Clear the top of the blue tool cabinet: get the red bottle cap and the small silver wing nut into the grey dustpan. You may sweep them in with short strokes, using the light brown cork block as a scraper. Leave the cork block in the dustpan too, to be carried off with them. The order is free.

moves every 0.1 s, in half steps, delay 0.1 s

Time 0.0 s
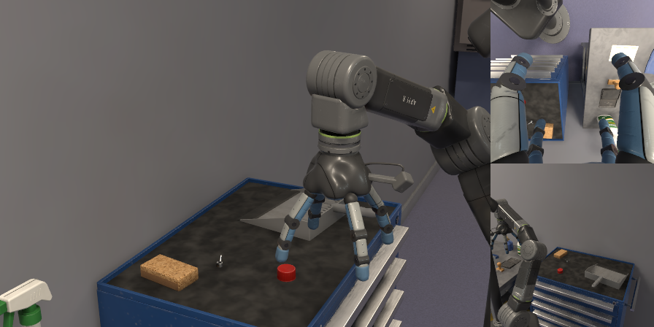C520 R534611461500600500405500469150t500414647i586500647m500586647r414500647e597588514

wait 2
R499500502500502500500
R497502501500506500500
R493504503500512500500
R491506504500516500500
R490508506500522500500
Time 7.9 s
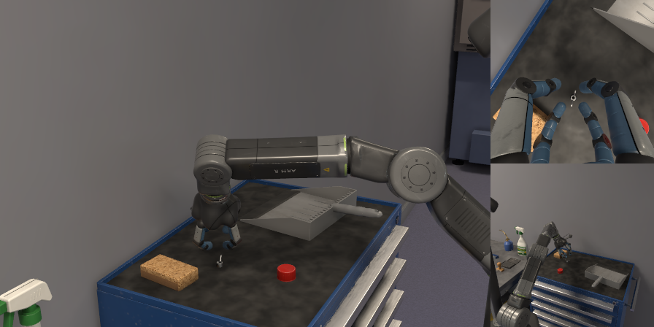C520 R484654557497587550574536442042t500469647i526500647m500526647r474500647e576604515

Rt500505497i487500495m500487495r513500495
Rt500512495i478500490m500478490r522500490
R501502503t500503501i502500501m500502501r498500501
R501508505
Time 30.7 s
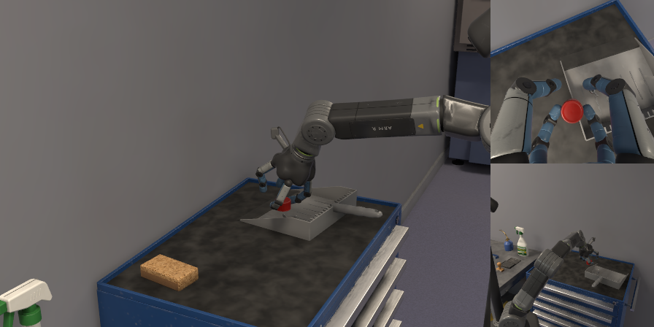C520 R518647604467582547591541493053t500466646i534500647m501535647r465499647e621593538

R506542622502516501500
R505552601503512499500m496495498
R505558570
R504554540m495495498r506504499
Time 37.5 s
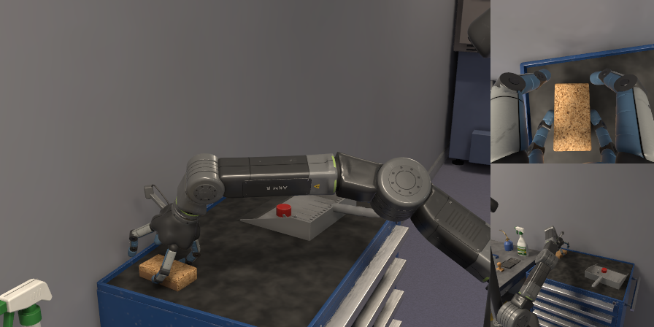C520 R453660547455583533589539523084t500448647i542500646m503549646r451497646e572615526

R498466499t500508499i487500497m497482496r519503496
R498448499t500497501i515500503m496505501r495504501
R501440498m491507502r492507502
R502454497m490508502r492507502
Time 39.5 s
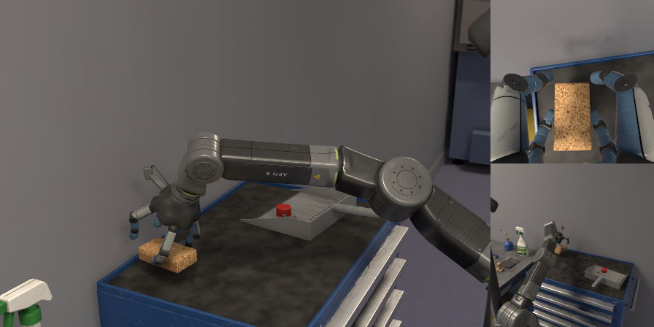C520 R454650548455583533589539523085t500450647i549500647m502551646r449499647e573613524

R578470581
R590470595m495491499
R598472605m494491499r508505499
R598476609r509505499
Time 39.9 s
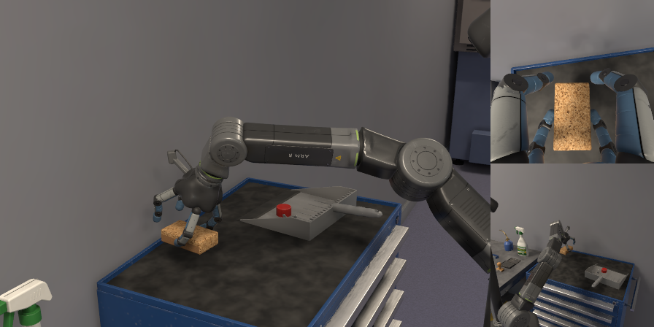C520 R468644562455583533589539523084t500450647i549500647m502550646r449499647e587606533

R596482608
R593488606r509506499
R590496607m493491500
R590504607
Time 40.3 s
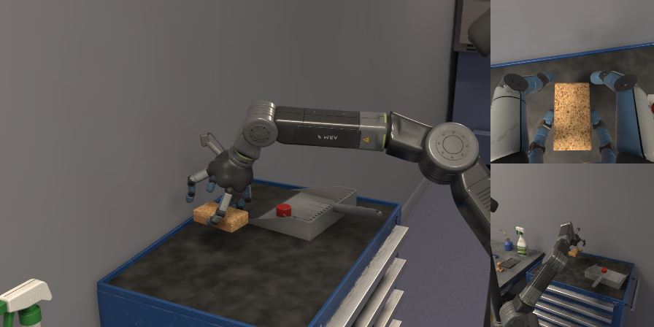C520 R484642581455583533589539523084t500450647i549500647m501550646r449499647e601602540

R593510606m493490499r510506499
R598510602m493490499
R600506601r510507499
R602506602
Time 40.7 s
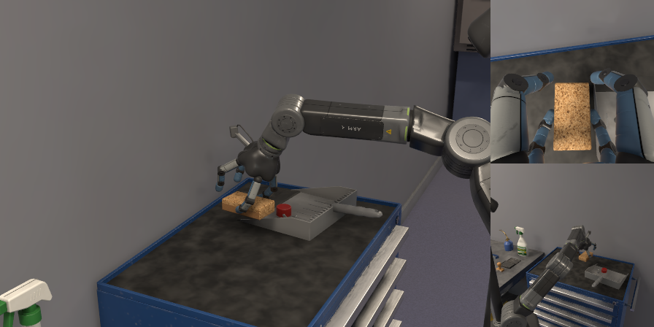C520 R500643598455583533589539523084t500450647i549500647m501551647r449499647e613601546

R600508601m492489498
R599510603r511507499
R598506605r511508499
R596508608
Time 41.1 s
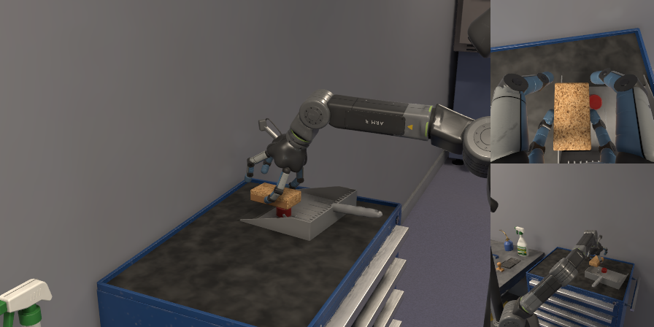C520 R516645616455583533589539523084t500450647i549500647m501550647r449499647e624604550

R593518606m492489498r512508498
R584534594
R571552572
R550564548r513509498
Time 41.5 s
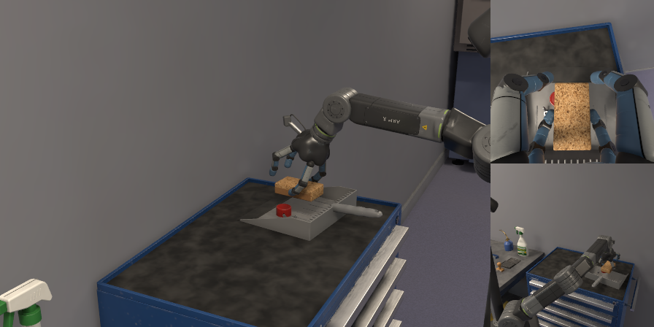C520 R531649632455583533589539523084t500450647i549500647m501550647r449499647e630609555

R529562526500500500500
R512550512e510508506
Rm491488498
R500512500m491488497
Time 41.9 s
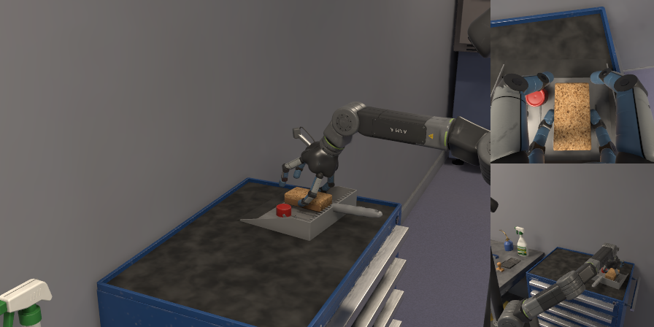C520 R534658636455583533589539523084t500450647i549500647m501551647r449499647e633611557

Rm491487497r513509497
Rr514510497
hold
Rt500498500i502500500m491489498r512510498
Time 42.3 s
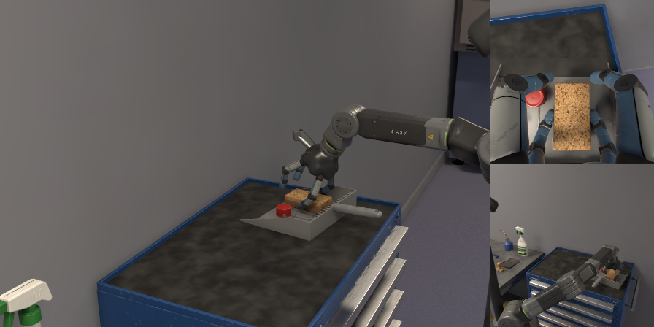C520 R534659636455583533589539523084t500450647i549500647m501551646r450499646e633611557

Rt500493500i508500500m490495499r506510499
Rt500487500i513500500m490502500r498510500
Ri512500500m490504500r496510500
Rm493503500r496508500
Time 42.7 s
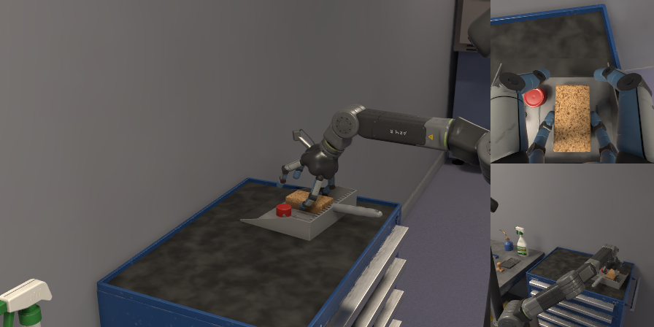C520 R534659636455583533589539523102t500439647i560500647m496557647r444504647e633611557

Rm495502500r498506500
Rm495502499r498505499
Rm496502499r498504499
Rr498502499
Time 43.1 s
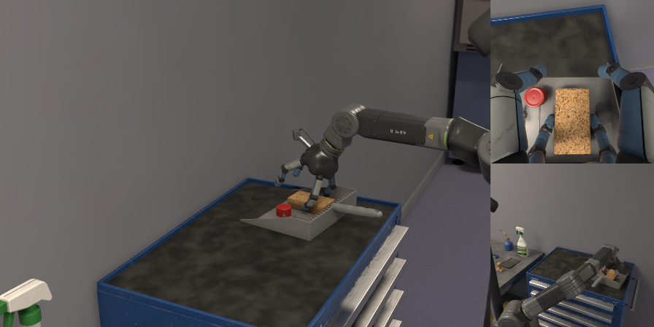C520 R534658636455583533589539523108t500437647i563500647m493561646r439508646e633611557

Rm499501500r499500500
Rm500501500r499499500
Rm502501501r499498500
Rm503500501r499494500
Rm506500501r499493501
Rm506500500r500495500
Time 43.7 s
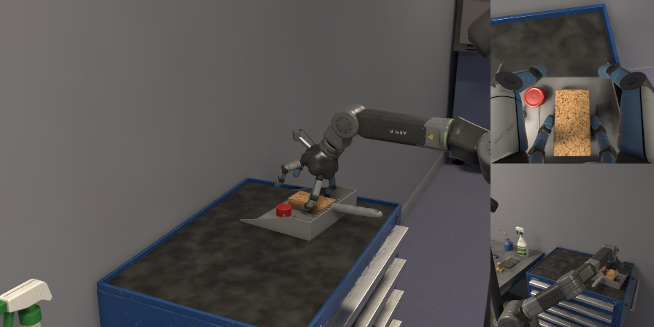C520 R534659636455583533589539523110t500437647i563500647m495563647r437504646e633611557

R500488500
R500462500r500499500
R501430494
R508402479
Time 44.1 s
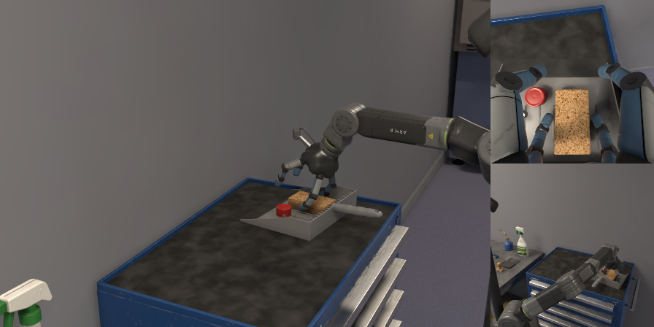C520 R534655636455583533589539523110t500437647i563500647m500563647r437500646e632610556

R521392461
R539396442
R555414428
R563430417
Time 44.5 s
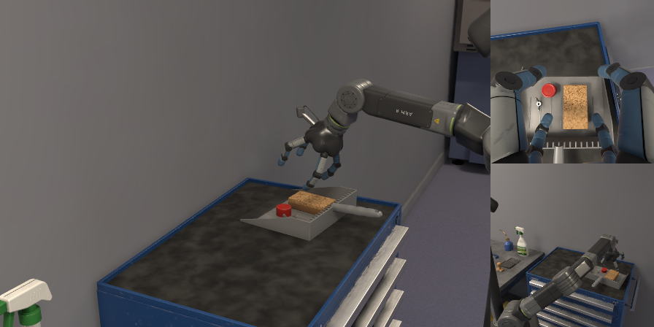C520 R538638629455583533589539523110t500437647i563500647m500563647r437500647e637602549

R562444416
R551454426
R536466443
R520480466
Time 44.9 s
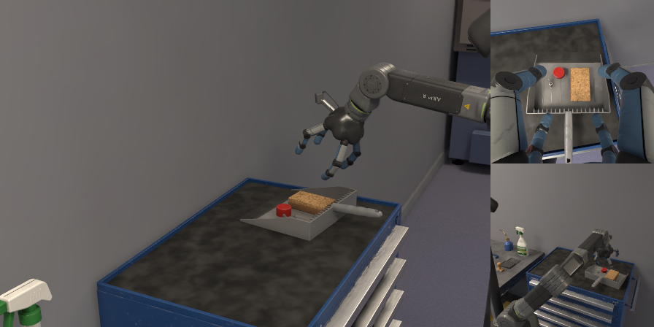C520 R548629616455583533589539523110t500437647i563500647m500563647r437500647e648594539

hold
hold
hold
hold
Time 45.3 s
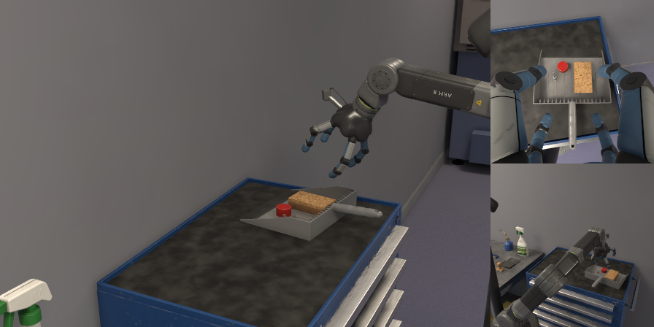C520 R550627613455583533589539523110t500437647i563500647m500563647r437500647e649593537

hold
hold
hold
hold
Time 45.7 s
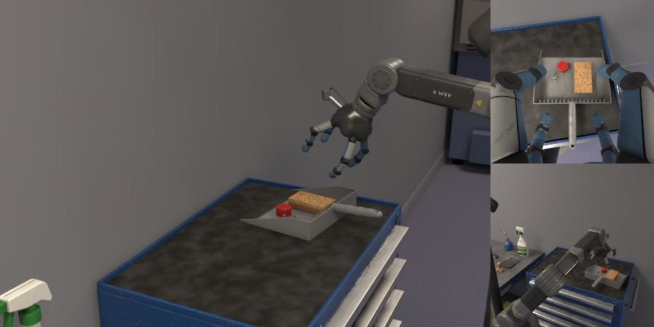C520 R550627613455583533589539523110t500437647i563500647m500563647r437500647e649593537

hold
hold
hold
hold
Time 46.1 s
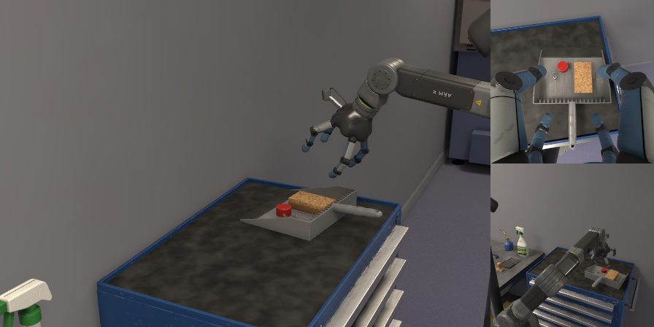C520 R550627613455583533589539523110t500437647i563500647m500563647r437500647e649593537

done
